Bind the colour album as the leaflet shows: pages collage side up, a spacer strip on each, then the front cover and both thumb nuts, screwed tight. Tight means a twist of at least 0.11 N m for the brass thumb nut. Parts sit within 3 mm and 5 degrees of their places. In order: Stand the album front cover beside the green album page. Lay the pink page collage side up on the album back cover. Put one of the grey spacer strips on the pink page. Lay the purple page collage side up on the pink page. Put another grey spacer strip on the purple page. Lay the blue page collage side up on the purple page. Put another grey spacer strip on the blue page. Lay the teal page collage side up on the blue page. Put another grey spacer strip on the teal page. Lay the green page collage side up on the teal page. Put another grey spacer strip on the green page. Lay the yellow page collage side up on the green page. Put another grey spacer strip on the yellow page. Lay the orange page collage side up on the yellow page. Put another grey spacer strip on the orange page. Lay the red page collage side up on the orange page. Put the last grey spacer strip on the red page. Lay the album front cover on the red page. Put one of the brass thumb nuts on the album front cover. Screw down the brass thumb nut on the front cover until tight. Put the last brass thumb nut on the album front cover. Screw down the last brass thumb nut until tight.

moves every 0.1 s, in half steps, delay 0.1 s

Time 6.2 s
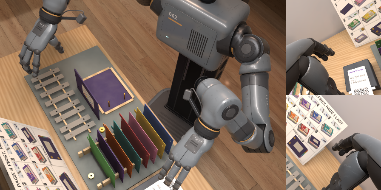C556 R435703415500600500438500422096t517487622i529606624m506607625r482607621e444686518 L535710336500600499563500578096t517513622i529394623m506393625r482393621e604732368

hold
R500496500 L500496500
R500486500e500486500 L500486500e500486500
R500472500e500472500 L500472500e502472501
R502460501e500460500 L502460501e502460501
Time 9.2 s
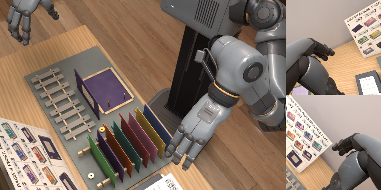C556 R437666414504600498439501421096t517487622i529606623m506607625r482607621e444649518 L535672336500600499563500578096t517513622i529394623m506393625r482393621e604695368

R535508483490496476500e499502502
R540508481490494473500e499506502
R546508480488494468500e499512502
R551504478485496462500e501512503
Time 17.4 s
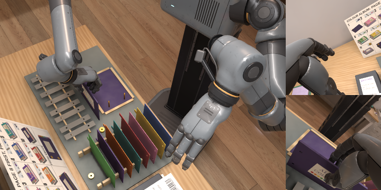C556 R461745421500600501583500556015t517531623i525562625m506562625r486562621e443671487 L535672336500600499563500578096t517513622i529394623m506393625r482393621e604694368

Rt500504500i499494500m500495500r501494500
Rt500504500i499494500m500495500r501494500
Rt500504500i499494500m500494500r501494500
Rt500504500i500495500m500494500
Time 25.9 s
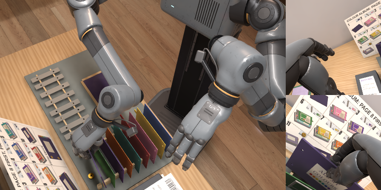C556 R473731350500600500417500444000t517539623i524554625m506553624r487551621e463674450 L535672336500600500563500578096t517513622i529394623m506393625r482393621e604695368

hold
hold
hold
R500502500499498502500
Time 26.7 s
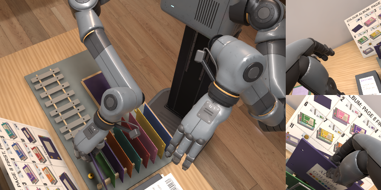C556 R474733349497600498419497441000t517539623i524553625m506553624r487551621e463675450 L535672336500600499563500578096t517513622i529394623m506393625r482393621e604695368

R503512499497494505500
R503510499496492507500
R503510499496492507500
R502510501
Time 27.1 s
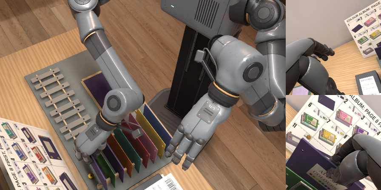C556 R474735349493600496422492437000t517539623i524553625m506553624r487551621e463676451 L535672336500600499563500578096t517513622i529394623m506393625r482393621e604695368

R502506501497496501500
R500504500
R500500500499500502500
hold
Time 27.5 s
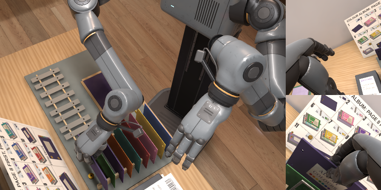C556 R474736349492599494424490436000t517539623i524553625m506553624r487551621e462677452 L535672336500600499563500578096t517513622i529394623m506393625r482393621e604695368

R500500500
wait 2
R502498501
R503500502
R502504504m500494497
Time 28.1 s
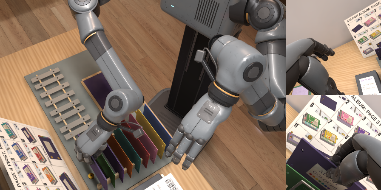C556 R474736349491599494424490436000t517539623i524553625m506553624r487551621e463677452 L535672336500600499563500578096t517513622i529394623m506393625r482393621e604695368

R501508503
R499512502
R500514500
R501516498
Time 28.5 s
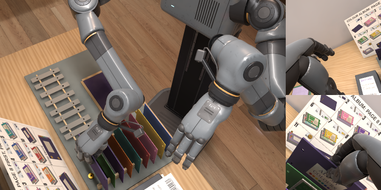C556 R474737349491599494424489436000t517539623i524553625m506553624r487551621e462678452 L535672336500600499563500578096t517513622i529394623m506393625r482393621e604695368

R502518497
R504518498
hold
Rr500494497
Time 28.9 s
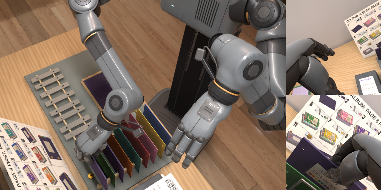C556 R474737350491599493424489436000t517539623i524553625m506553624r487551621e463678452 L535672337500600499563501578096t517513622i529394623m506393625r482393621e604695368

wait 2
R504516498
R504514498
R502510497
R502506497
R502502497
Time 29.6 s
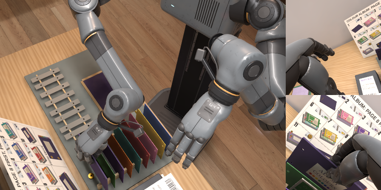C556 R474737349491599494424489436000t517539623i524553625m506553624r487551621e462678452 L535672336500600499563500578096t517513622i529394623m506393625r482393621e604695368

R501498498
R501496498
hold
R500496500
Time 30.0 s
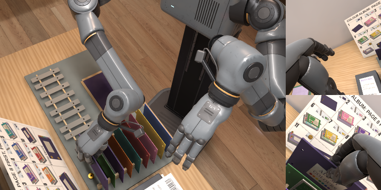C556 R475736349492599494424490436000t517539623i524553625m506553624r487551621e463678452 L535672336500600499562500578096t517513622i529394623m506393625r482393621e604695368

hold
R499498502
hold
R500500500
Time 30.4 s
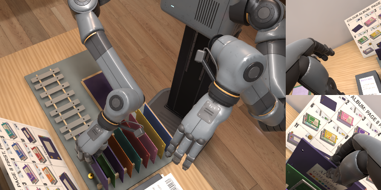C556 R475736349491599494424490436000t517539623i524553625m506553624r487551621e462678452 L535672336500600499563500578096t517513622i529394623m506393625r482393621e604695368

hold
R502502501
hold
R502504501e501494498
R500506500
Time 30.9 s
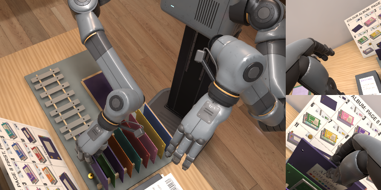C556 R475737349491599494424490436000t517539623i524553625m506553624r487551621e462678452 L535672336500600499563500578096t517513622i529394623m506393625r482393621e604695368

R499506502
hold
R499504502
hold
hold
